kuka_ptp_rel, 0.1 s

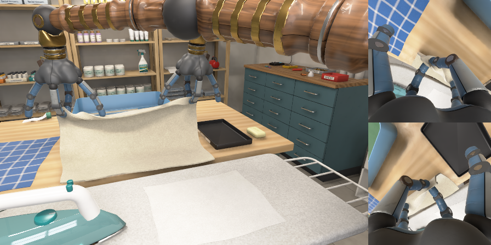R joints -23 95 -94 35 89 -83 -122, 789 315 177, 18 5 -98, -98 1 -18, 1, tips 0 -13 174, 116 0 177, 1 8 172, -116 0 177. L joints 19 99 105 38 -103 -84 112, 790 750 177, 10 2 -99, 97 -21 9, 0, tips 0 12 176, 115 0 177, 6 -7 173, -115 0 177. Torso joints 304. Camera -67 622 424, 89 -29 -35, -32 -95 -2

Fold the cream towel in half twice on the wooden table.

R: PTP_REL {A1 0.07, A2 -0.84, A3 -0.56, A4 -0.40, A5 -2.12, A6 2.77, A7 -0.03}
R: GRIP(0.0)
L: PTP_REL {A1 0.05, A2 -0.85, A3 0.45, A4 -0.52, A5 2.02, A6 2.65, A7 0.09}
L: GRIP(0.0)
